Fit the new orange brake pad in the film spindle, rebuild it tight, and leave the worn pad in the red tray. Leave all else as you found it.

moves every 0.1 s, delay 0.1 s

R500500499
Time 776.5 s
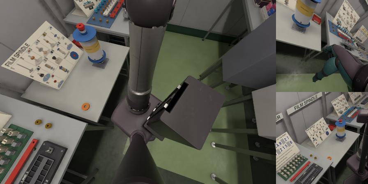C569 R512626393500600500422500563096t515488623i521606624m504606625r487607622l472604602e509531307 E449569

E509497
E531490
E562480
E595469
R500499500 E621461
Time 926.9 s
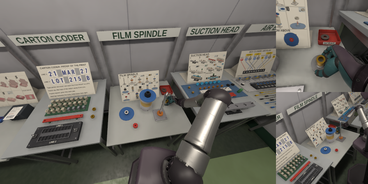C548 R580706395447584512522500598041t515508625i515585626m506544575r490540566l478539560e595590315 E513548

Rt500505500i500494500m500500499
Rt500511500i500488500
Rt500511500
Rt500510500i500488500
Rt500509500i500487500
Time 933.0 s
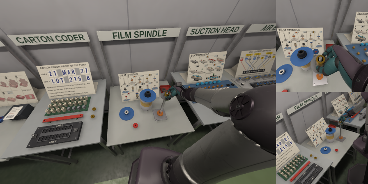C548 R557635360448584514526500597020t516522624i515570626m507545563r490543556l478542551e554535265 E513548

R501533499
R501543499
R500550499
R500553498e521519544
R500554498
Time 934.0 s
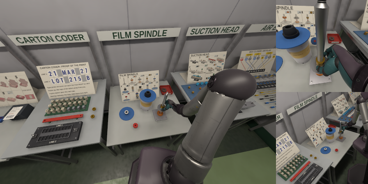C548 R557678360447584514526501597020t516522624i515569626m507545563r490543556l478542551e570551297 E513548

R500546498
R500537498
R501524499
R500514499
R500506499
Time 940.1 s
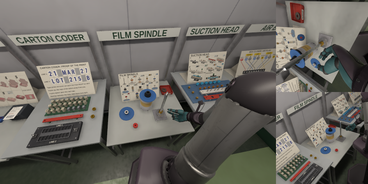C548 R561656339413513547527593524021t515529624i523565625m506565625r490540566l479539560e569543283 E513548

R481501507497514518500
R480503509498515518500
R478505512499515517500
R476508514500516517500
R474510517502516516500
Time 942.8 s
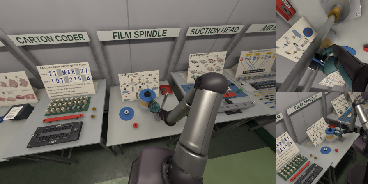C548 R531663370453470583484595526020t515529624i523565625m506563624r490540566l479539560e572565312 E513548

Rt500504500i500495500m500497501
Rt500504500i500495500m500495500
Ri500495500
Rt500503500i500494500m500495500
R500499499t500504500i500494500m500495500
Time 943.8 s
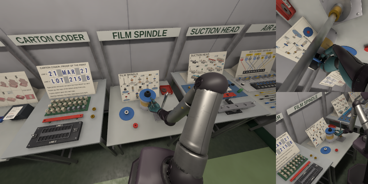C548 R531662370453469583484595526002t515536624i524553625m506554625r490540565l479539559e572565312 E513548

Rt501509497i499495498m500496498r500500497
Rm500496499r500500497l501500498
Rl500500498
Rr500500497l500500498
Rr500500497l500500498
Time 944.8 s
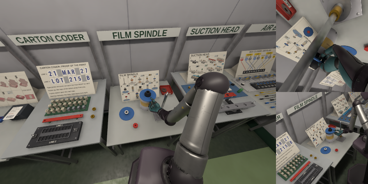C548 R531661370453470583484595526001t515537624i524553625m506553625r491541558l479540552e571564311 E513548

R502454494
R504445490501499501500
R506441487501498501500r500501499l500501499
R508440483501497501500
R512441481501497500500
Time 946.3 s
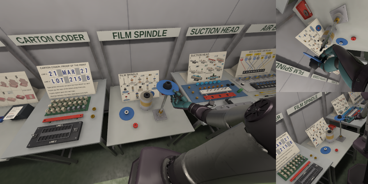C548 R562617349447468578480595526001t515537624i523553625m506553625r490542556l478542551e557535260 E513548

R504514499
hold
R500501499
hold
hold
R501503498502500499500
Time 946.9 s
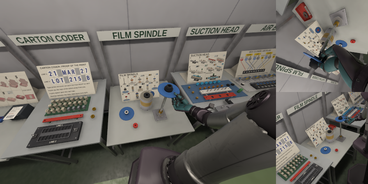C548 R564622349446467578480594526001t515537624i523553625m506553625r490542556l478542551e564537266 E513548

R501507497503500499500
R501511497502500498500t500508498r500501499
R501514498499500498500
R501516499497500497500
R500517499496500497500
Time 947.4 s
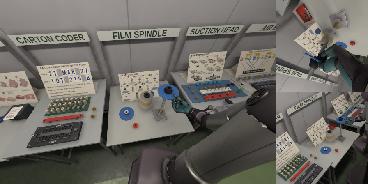C548 R564627348445469578483595526001t515537624i523553625m506553625r490543556l478542551e568539269 E513548

R500516499497500497500
R500515499497500498500
R500514499497500498500
R500512499497500498500
R501507498
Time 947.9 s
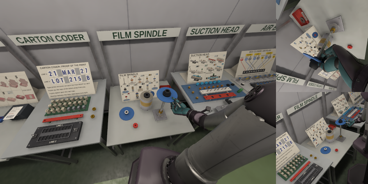C548 R564634348444474579486597522001t515537624i523553625m506553625r490543556l478542551e570540272 E513548

R501503498
hold
hold
hold
Rt500504499i500497499m500498499
Rt500501500i500500501m500499500
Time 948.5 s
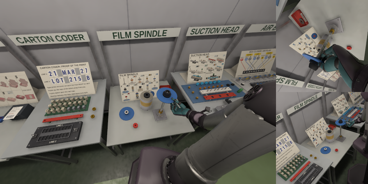C548 R564636348444476579487597521001t515537624i523553625m506553625r490543556l478542551e571540273 E513548

Rt500498500i500502500m500502500
Rt500496500i500505500m500504500
Rt500494500i501509500m500507500r500499502l500499501
Rt500496500i500508499m500506500r500498506l501497503
Rt500499500i500504499m500505500r500499504l500499504
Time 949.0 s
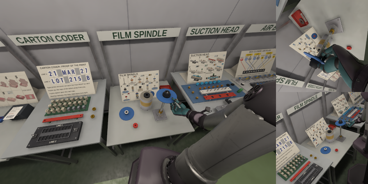C548 R564636348444476579487597521013t515532624i524561626m506560625r490542557l478541551e571540273 E513548

Ri499500499r500497504l500499503
Rr500499505l501499505
Ri500498500
R500504499l501499504
R500514499m500499500r500500502
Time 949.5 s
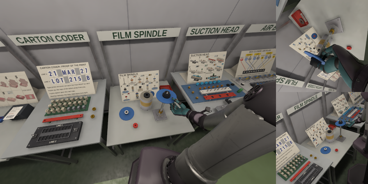C548 R564636348444476579487597521016t515532624i524563625m506563625r490540565l479539558e571540273 E513548

R500527499501500501500i500498500m500498500l500500501
R500540500502500502500r500500501
R500550500503500502500
R500555499503500502500
R499556499
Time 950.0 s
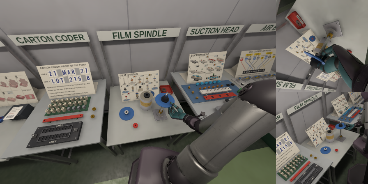C548 R564651348444472578485596523014t515532624i524561625m506562626r490540566l479539559e584550284 E513548

R499556499502500501500
R499556499503500502500
R500556498
R500550498502500502500
R499540499e516546516
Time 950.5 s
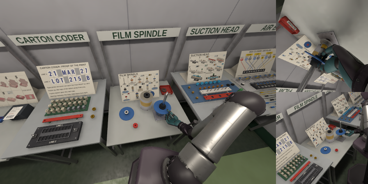C548 R564677348445468577482595527014t515532624i524561625m506562626r490540566l479539560e604577299 E513548

R499528499501500501500e509533512
R499518499
R499511499
R500508499i499499500
R500506500
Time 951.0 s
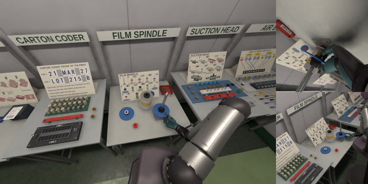C548 R564688348445466577481594528014t515532624i524561625m506561626r490540566l479539560e609592304 E513548

hold
Ri500501500
Ri501501500
hold
R500499499501500500500
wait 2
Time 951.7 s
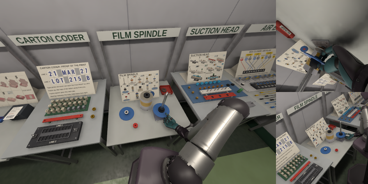C548 R564689348445466577481594528014t515532624i524561625m506561626r490540566l479539560e609594305 E513548

R505499491
R512499482
R519499472
R523497469501500499500
R522488475503499496500
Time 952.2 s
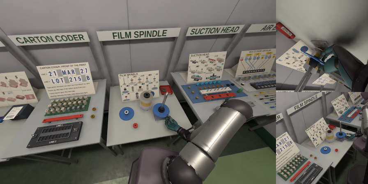C548 R568689343445466576481594529014t515532624i524561625m506561626r490540566l479539560e612594302 E513548

R520476485507497492500
R515466498510495488500
R511461509513494485500e484463494
R506460517514493484500
R502463522515492484500
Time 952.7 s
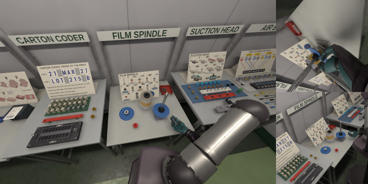C548 R576678338437466570492592538014t515532624i524561626m506561626r490540566l479539560e611583296 E513548

R499467527516492485500
R497472530516492485500
R494477533516492486500
R492482536516492486500
R489488538515492486500
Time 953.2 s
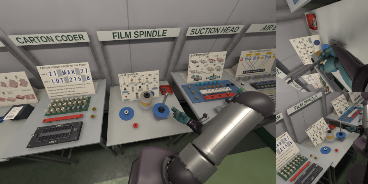C548 R575664350421468553507580559014t515532624i524561626m506561626r490540566l479539560e603573296 E513548

R486492540515491486500
R484497541515490487500
R484500541516490487500e491514522
R483503540516490488500
R482505539516490488500
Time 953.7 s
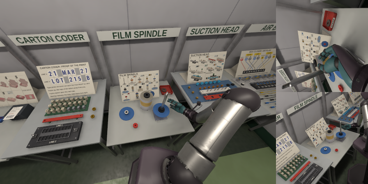C548 R569662367409476533512562578014t515532624i524561626m506561626r490540566l479539560e599576303 E513548

R482507536515489488500
R482508534515488488500
R482509530515488489500
R482510527515487489500
R483510523515487490500
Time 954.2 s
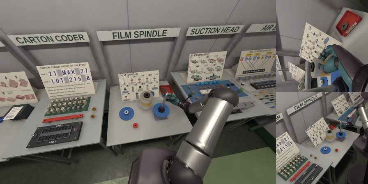C548 R561666383401488511505539592014t515532624i524561626m506561626r490540566l479539560e596585313 E513548

R484510519514486490500
R484509515514486491500
R484509511514485491500
R484510507514485491500
R484510504514485491500e486518514
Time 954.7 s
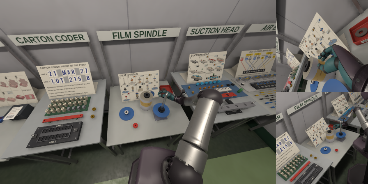C548 R553671390401504487488517598014t515532624i524561626m506561626r490540566l479539560e592596320 E513548

R483509501513485492500
R481507498512487494500
R480505495509490496500
R482503493505494497500
R488500494
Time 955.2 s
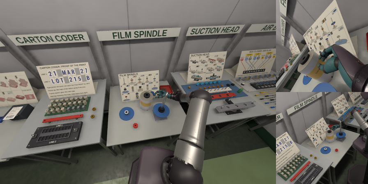C548 R546676390407519469468501595014t515532624i524561626m506561626r490540566l479539560e586602325 E513548

R494499497
hold
hold
hold
Ri500501500
Rt500492502i501511501m500504501r500500501
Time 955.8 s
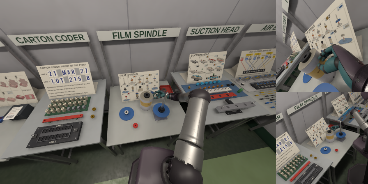C548 R542676389408521467466500594014t515532624i524561625m506561626r490540566l479539560e585601326 E513548

Rt498471502i501534499m500519501r499500512l500499504
Rt498450495i501554490m499548495r496523541l499507529
Rt500444483i497554482m498559485r494564546l494540545
Rt500460482i496533484r496589523l489578525
Rt500479486i496517489m498521489r499569498l491576498
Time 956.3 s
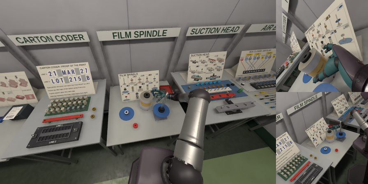C548 R543676389408521467466500594096t514472614i523624612m505620615r485597617l474576605e585601326 E513548

Rt501492493m499510493r503533488l495548479
Rt502496496r502509494l500517486
R499499498t502499499i500499500m500503498r501502499
R492499497i500499501
R484499495i500499500
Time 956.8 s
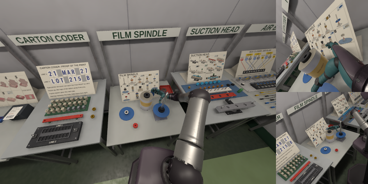C548 R542676389408521467466500594096t515464607i521629608m504630609r487630605l469624584e585601326 E513548

R475499493
R470499491
R468499489
R468499487e489490502
R473499489e489492502
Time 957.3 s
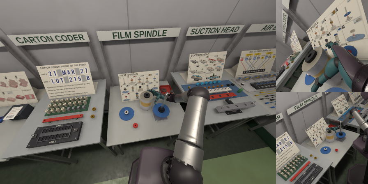C548 R530676386408521467466500594096t515464607i521628608m504630609r487630605l469624585e582597326 E513548

R480499492e491495502
R489500495e496498501
Re497499501
R499499498
hold
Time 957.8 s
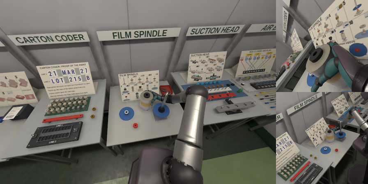C548 R524676383408521467466500594096t515464607i521628608m504630609r487630605l469624585e579595327 E513548

R500499499
Rt500504503i500495504m500494505r500494505l502495506
Rt500512509i500489509m500488509r500488510l503490511
Rt500512509m500488510r500488509l502489510
Rt500509507i500490508m500488509r500488509l501489509
Rt500501502i500501500m500496503r500493504l500494505
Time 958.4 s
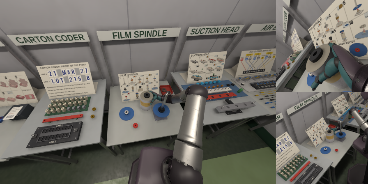C548 R524676383408521467466500594096t515473614i521622614m504620617r487620614l472615594e579594327 E513548

Rt500503500i500496501m500499498r500498501l500501500
Rt500515505i500491502m500498497r500502498
Rt501525508i500485505m500493500r500498500
Rr500495502
Rt502522505i499482507m500488504l500496503
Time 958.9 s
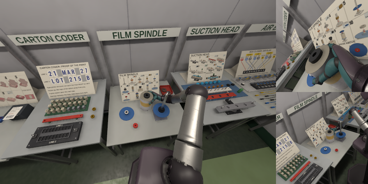C548 R524676383408521467466500594096t515484620i521616616m504616618r487617616l472613596e579594327 E513548

Rt502521505i499481508m500487505l500495503
Rt503521504i499480507m500486504r500496502l500495503
R499499498500500500500t503522504
Ri499482506m499488503r500497501
hold
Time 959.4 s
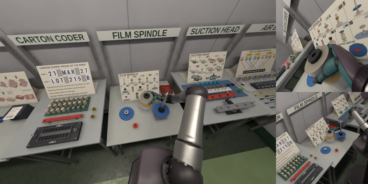C548 R524676383408521467466499594096t515486620i521614618m504614620r487614617l472607600e579595327 E513548

hold
hold
hold
Rt503524505m500490502
hold
hold
hold
hold
hold
hold
hold
hold
hold
hold
hold
Ri499483505m499491501r501497501
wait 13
Rt504513504i499492503m500495501r500498501
Rt499500500i500500501m500500501r500500501
Rt500498499i500502499m500502499r500502498l500502499
Rt500496498i500503497m500504497r500503497l500504497
Rt506489494i500508493m500506494r500506495l499512490
Rt500487492i500510492m500509493r500509494l500510492
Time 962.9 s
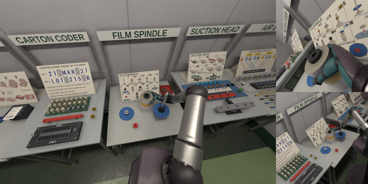C548 R524676383408521467466499594096t515481619i521617617m504617619r487615615l472610598e579595327 E513548

Rt499491494i500505496m500506496r500507496l500507494
Ri500500501l500502498
R500499499
R498499498
R498499497
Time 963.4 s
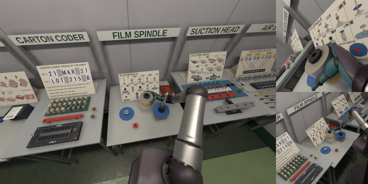C548 R523676383408521467466500594096t515470612i521624613m504624614r487623611l472618592e579595327 E513548

hold
hold
hold
Rt500498499i500493505m500494504r500494504l500494505
Ri500487509m500488508r500488508l500488510
Rt500499499i500486509m500489508r500488508l500488509
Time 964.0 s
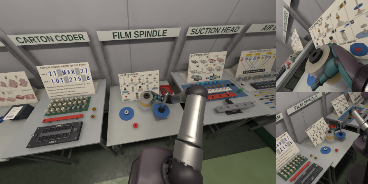C548 R523676383408521467466500594096t515469612i521620615m504621616r487620613l472614595e579594327 E513548

Ri500501499m500489508r500489507l500487508
Rm500489505r500489504l501490506
Rt500501501m500487503r500488502
Rt500505503i500492504m500499499r500499500l500502499
Rt500507504i500489506m500502499r500501501l500505497
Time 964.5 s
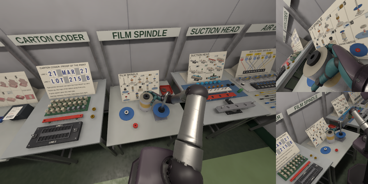C548 R523676383408521467466499594096t515468611i521620616m504605625r487605621l472598606e579594327 E513548

Rt500506504
Rt500504502i500494503m500498501r501501500l500501499
Rt500503502i500496502m500496502r501498500l499500500
Rt500503502i500496502m500495502l499500500
Rt500504502i500495502m500496501r500499500
Rr500498501
Rm500496500r500497501
Rt500504502i500494502l500501500
